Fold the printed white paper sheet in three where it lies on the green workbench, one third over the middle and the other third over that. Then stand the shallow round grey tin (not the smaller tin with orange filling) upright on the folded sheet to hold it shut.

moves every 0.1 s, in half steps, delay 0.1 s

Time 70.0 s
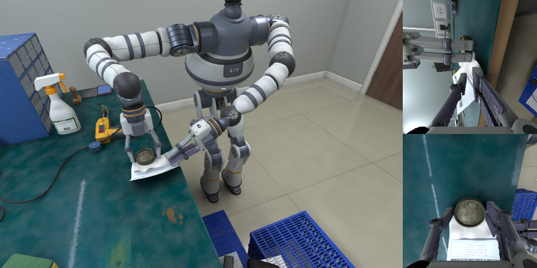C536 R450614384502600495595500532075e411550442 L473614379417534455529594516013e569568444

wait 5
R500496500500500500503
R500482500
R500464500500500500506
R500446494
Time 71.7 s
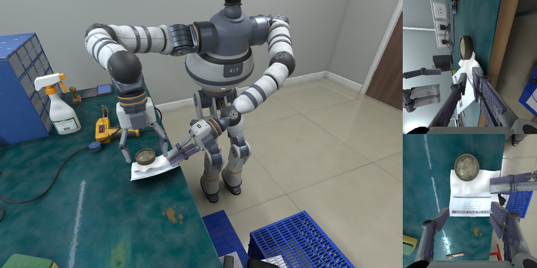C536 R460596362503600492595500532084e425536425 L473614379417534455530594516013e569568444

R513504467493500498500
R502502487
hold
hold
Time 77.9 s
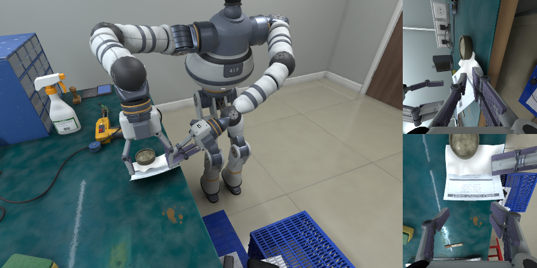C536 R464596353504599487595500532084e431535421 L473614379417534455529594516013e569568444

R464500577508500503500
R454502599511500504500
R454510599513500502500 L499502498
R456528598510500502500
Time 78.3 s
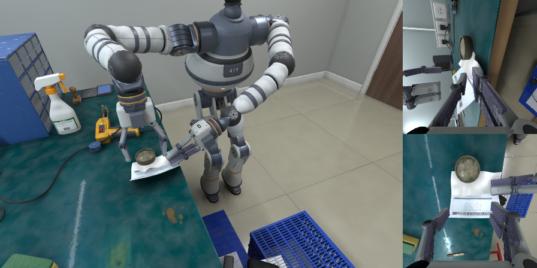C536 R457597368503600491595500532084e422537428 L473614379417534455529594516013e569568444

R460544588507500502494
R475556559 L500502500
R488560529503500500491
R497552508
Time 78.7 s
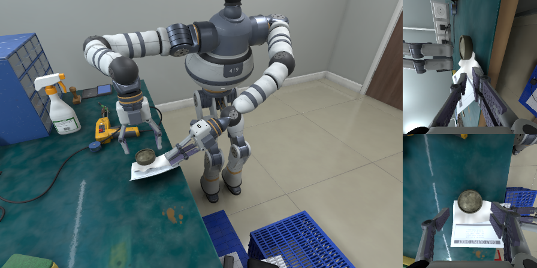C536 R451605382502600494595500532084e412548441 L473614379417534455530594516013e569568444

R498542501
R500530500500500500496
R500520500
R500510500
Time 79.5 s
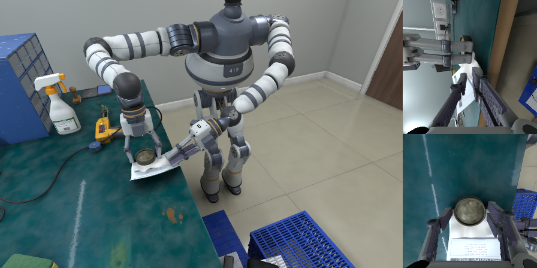C536 R451614383501600495595500532069e412549441 L473614379417534455529594516013e569568444

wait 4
R499500498500500500490
R499492498
R499478498
R495466497
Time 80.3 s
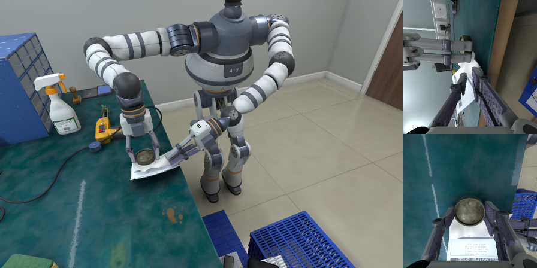C536 R450614383502600495595500532060e412549441 L473614379417534455529594516013e569568444

R486462491
R480474486
R478492484
R481512487
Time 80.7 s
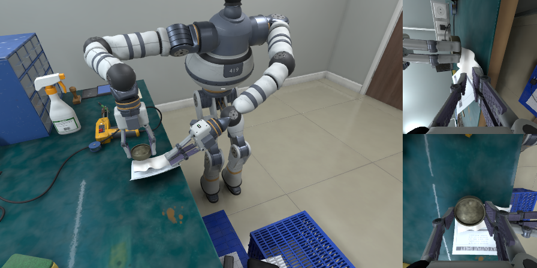C536 R448607381502600495595500532060e411549441 L473614379417534455529594516013e569568444

R491526492
R497528497
R500522500
R501516502
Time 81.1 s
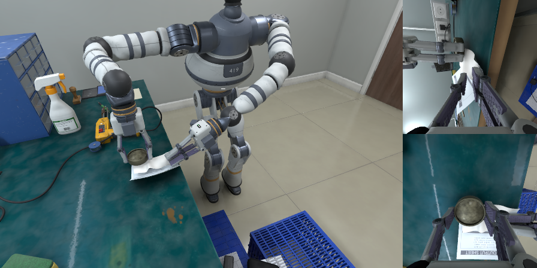C536 R446611380501600495595500532060e412549441 L473614379417534455530594516013e569568444

R501512502
R500508500
hold
hold
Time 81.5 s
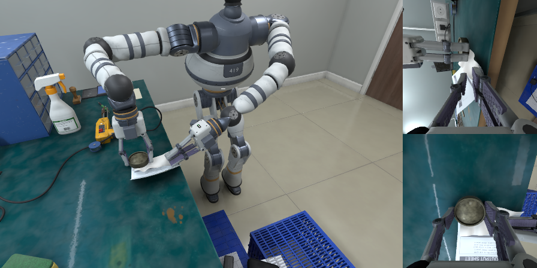C536 R446614380502600495595500532060e412549441 L473614379417534455530594516013e569568444

L498496501
L498490504
L495488512
L493492519
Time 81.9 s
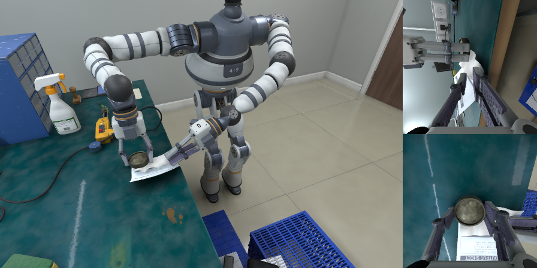C536 R446614380502600495595500532060e412549441 L473613379417534455530594516014e569568444

L491498524
L491502524
L493506517
L497510508
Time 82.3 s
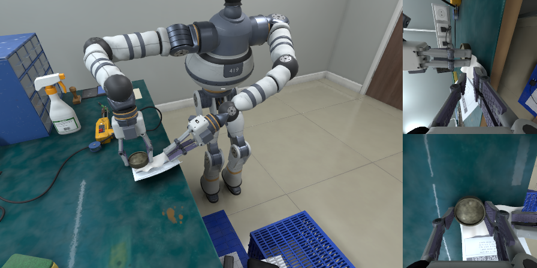C536 R446614380502600495595500532060e412549441 L471612384418534455530594516014e573572445

L500512503
L500510500
hold
hold
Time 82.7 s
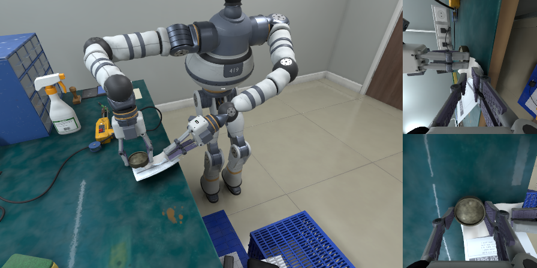C536 R446614380502600495595500532060e412549441 L471614385417534455529594516013e573574445

hold
hold
L500492500
L502478499
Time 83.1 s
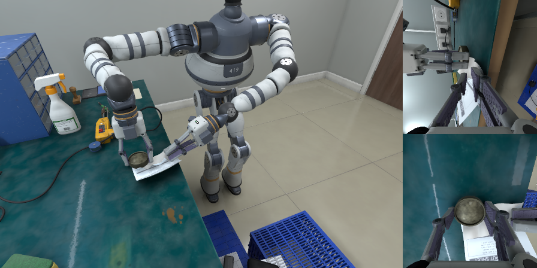C536 R446614380502600495595500532060e412549441 L471614385417534455530594516013e573574445

L507462499
L513450502
L519448510e536468490
L525452516e542472493
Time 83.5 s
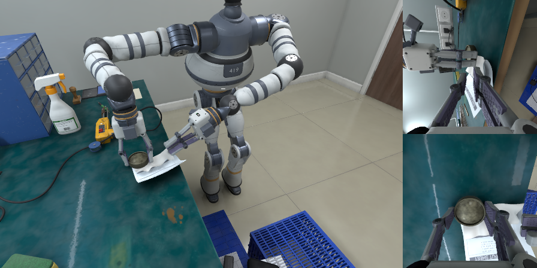C536 R446614380502600495595500532060e412549441 L473606385418534455530594516014e576570444

L527466522e545490500
L527478524e544504504
L522490518e531508505
L511496509
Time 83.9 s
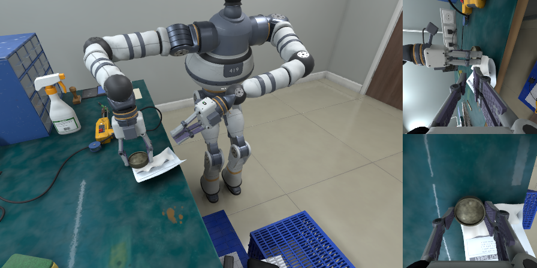C536 R446614380502600495595500532060e412549441 L478599389418534455530594516014e585568444

L503500503
hold
hold
hold
R500502500500500500513 L512506495497490503500
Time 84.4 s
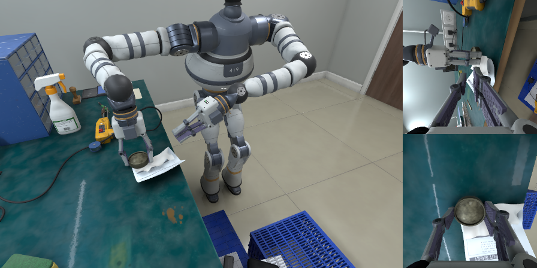C536 R446614380502600495595500532060e412549441 L479599390417534455530594516014e587569444

L526510487495478507500
R500500500 L536514484494472508500
R500496500500498500500 L538514480494472508500
R500494500500488500500 L533520474494480508500e497578542
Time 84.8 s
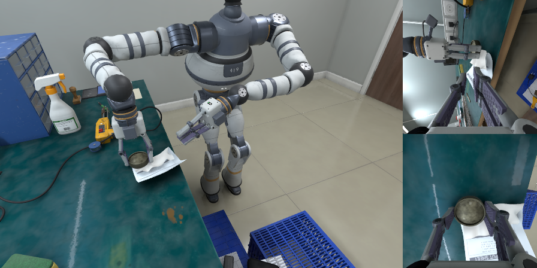C536 R446614380502600495595500532063e412549441 L483601388422530445525595517014e589581449

R500494500498478501500 L531526465494488508500e494560535
R500496500498468501500 L528528462494492508500e491546529
R502498499500462500500 L527528458492494509500e487534522
R500500500500460500500 L523534445492494509500e478522511
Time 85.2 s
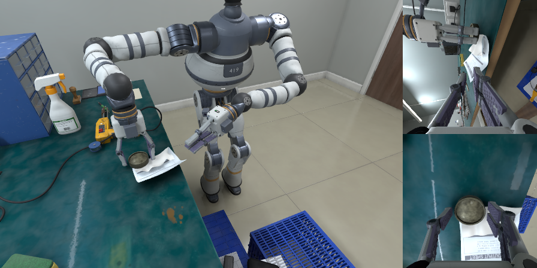C536 R446613380502600495590500544073e411549441 L490605382426524437519597516014e588593455

R500502500500460500500 L516538433494494508500e463504498
R499502498500460500500 L482528434e434484483
R499500498500462500500 L450512446e412464476
R500502500500476500500 L454502469
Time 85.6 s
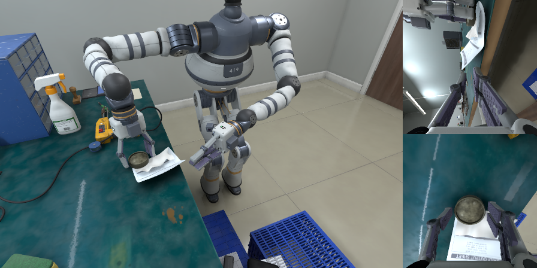C536 R446613380504600496574500567073e411549441 L491612370427518434513598512014e581593455

L478498487499498498500
hold
hold
hold
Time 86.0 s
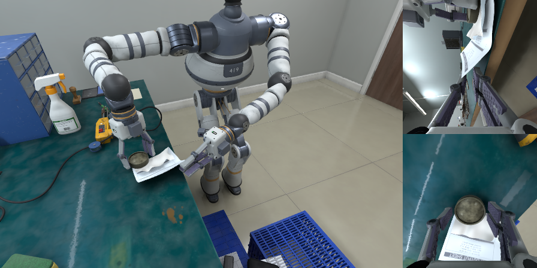C536 R446613380504600496566500575073e412549441 L486612366428517433513598512014e573589453

R500502500
hold
hold
hold
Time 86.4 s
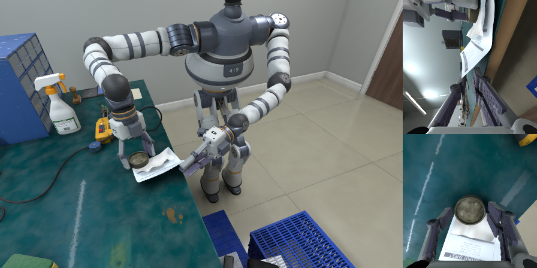C536 R446613380504600496566500575073e412549441 L485612366428517433513598512014e573589453

R500500500500500500481
hold
hold
hold
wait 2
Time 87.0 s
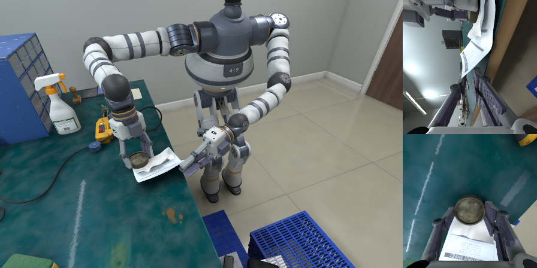C536 R446613380504600496566500575060e412549441 L485612366428517433513598512014e572589453

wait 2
R500500500500500500490
R500502500
R500504500
hold
R500506500
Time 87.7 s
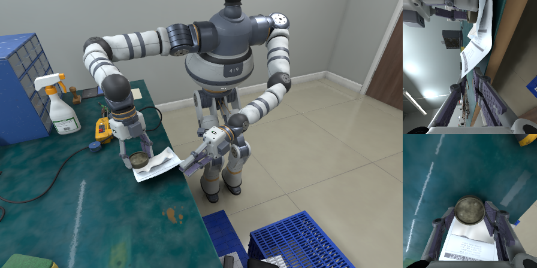C536 R446614380504600496566500575060e412549441 L485612366428517433513598512014e572589453

hold
hold
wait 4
L491494508500506500500
L483490515500512500500
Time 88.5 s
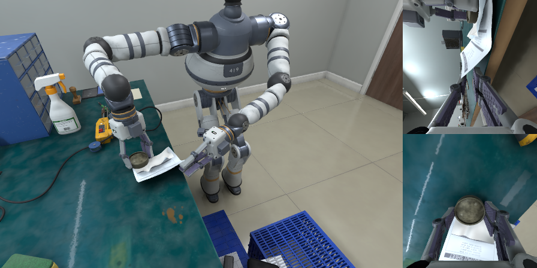C536 R446614380504600496566500575060e412549441 L485612366428517433513598512014e572589453

L479486519500514500500
L479486519501516502500
L479486521500516500500
L482488519500516500500
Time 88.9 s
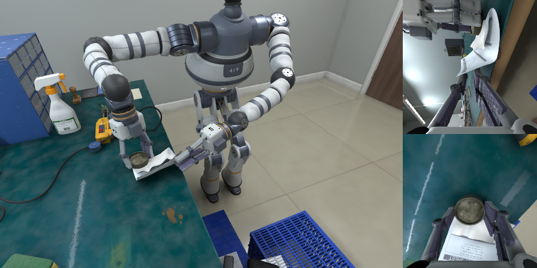C536 R446614380504600496566500575060e412549441 L481609370421517441514599510014e574584449

L483490520502514499500
L486492518502512496500
L489496512
hold
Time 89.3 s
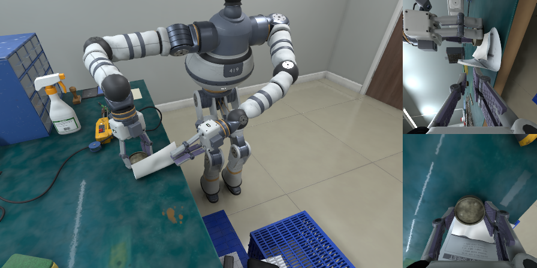C536 R446614380504600496566500575060e412549441 L478607374417518448516598509014e574577446

hold
hold
L500500500
L498502504503500497500
L491504511505500496500
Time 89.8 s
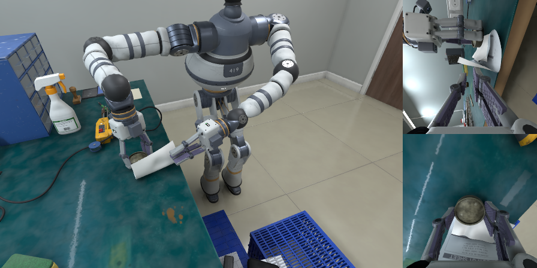C536 R446614380504600496566500575060e412549441 L478607374417519448516598509014e574576446

L486506518506500492500
L485510519506500489500
L489510515506500489500
L494506508
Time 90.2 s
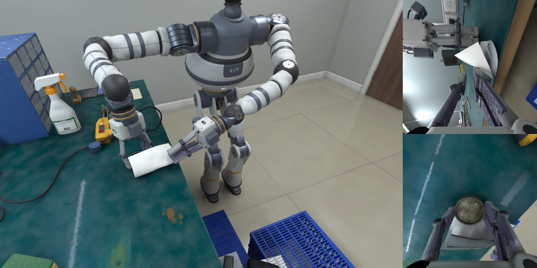C536 R446614380504600496566500575060e412549441 L475608377418526449522597513014e575576446

L497502503
hold
hold
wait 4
R500502500 L498504501502500499500
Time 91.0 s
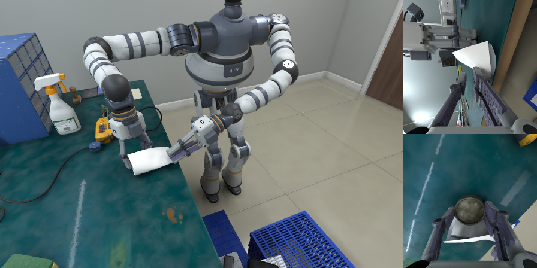C536 R446614380504600496566500575060e412549441 L475609378418528449523596514014e574576446

R498498501 L497506503502500496500
R497496505 L495510504503500495500
R494494511 L495510504505500493500
R491496514 L497512505505500493500
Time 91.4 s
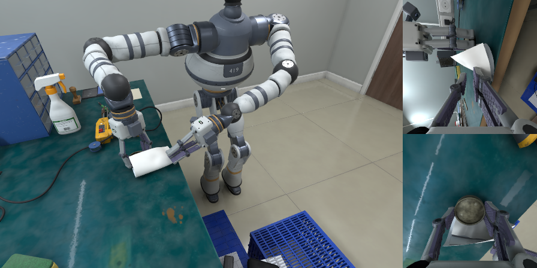C536 R446613380504600496566500575060e411549441 L474610378419530450526595516014e574576446

R489498515 L497512505503500495500
R494498511
hold
hold
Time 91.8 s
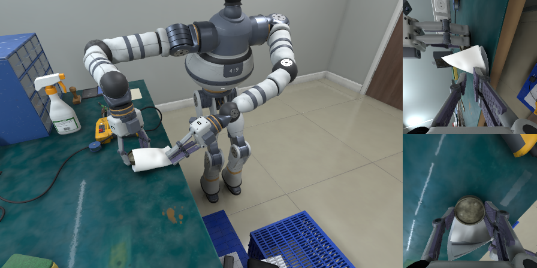C536 R444613383504600496566500575060e410552445 L474612379420534450529594518014e573574446

hold
L500506500
L498510501
L498512501
L498510501
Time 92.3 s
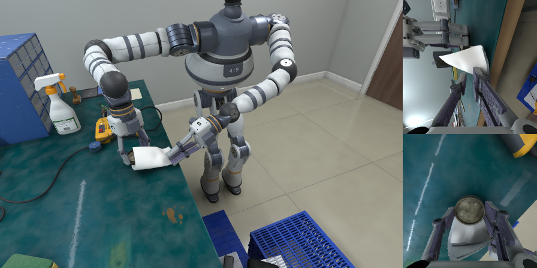C536 R444613383504600496566500575060e410552445 L474613379420534450529594518014e572575446

hold
hold
hold
R494498508
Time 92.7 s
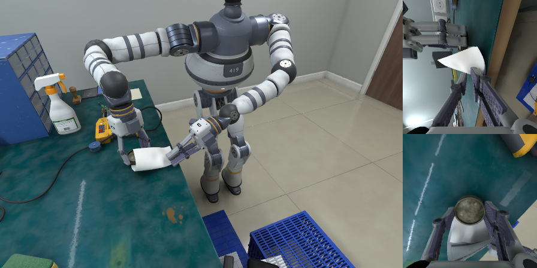C536 R444613383504600496566500575060e410552444 L474614379420534450529594518013e572575446

R489496518
R484492527
R484484527
R487464522
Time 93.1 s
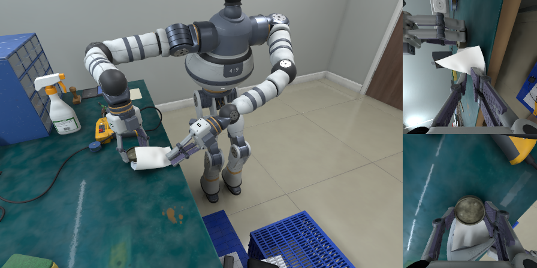C536 R442612386504600496566500575060e408555448 L474614379420534450529594518013e572575446

R492440515
R499418508
R508408501
R518408490
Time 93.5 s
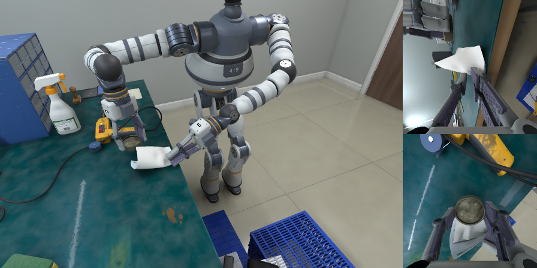C536 R440601389504600495566501575060e407557451 L474614379420534450529594518013e572575446

R523418480
R518448484
hold
R502496499500500500500
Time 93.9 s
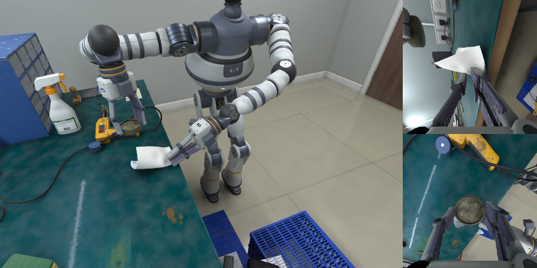C536 R444586387504600496566500575060e410549445 L474614379420534450529594518013e572575446

hold
hold
R527494473
R556490448e532452445
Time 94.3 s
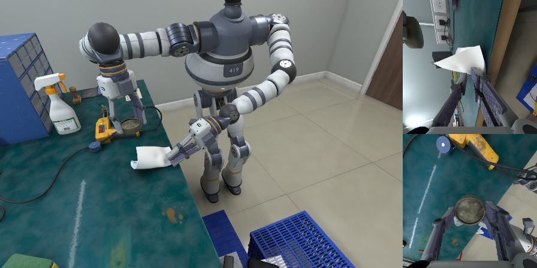C536 R444586387504600496566500575060e410549444 L474614379420534450529594518013e572575446

R577494433e548446431 Le497492497
R579504433 L502502499
R572520442
R558536457 L500502500
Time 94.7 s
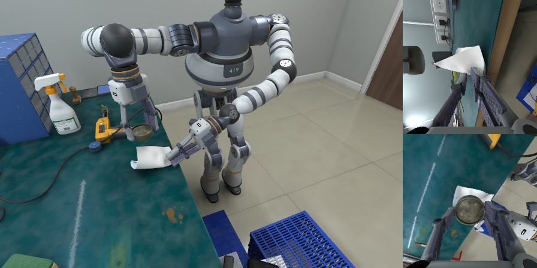C536 R457585375503600498566499575060e418539432 L474614379420534450529594518013e572574446

R533542477
R506542492
R487534503
R477528510
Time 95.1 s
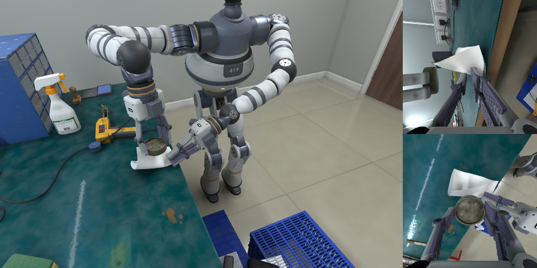C536 R464593370503600497566500575060e423538427 L474614379420534450528594518013e572574446

R472524514
R471526515
R472530514
R475534514
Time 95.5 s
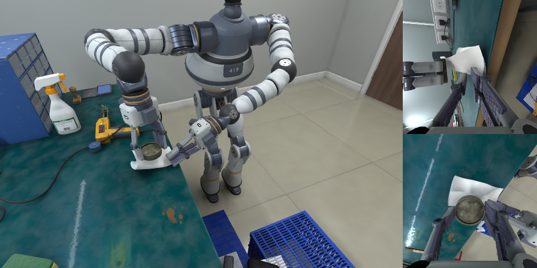C536 R459598372504600496566500575060e420541430 L474614379420534450529594518013e572574446

R484524509
hold
hold
hold
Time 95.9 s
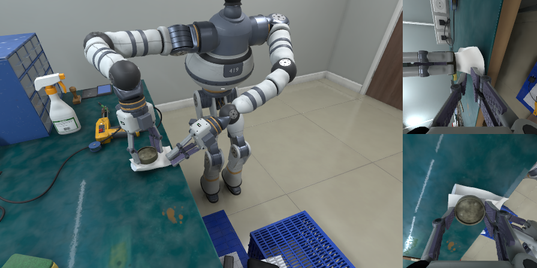C536 R456603374504600496566500575060e417543433 L474614379420534450529594518013e572574446

R495508504
R491520508
R489528509
R492528507
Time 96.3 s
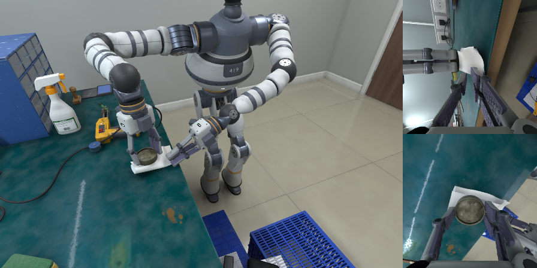C536 R455606375504600496566500575060e417544433 L474614379420534450529594518013e572574446

R495526504
R496526501
R497522500
R499518498
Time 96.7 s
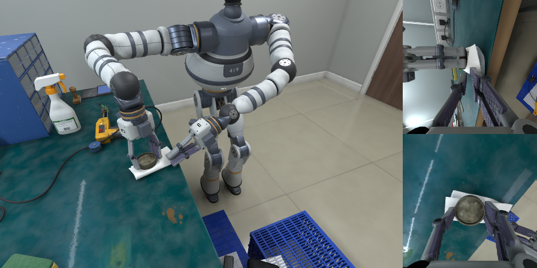C536 R454611375504600496566500575060e416546434 L474614379420534450529594518012e572574446

R500514500
R500516500
hold
hold
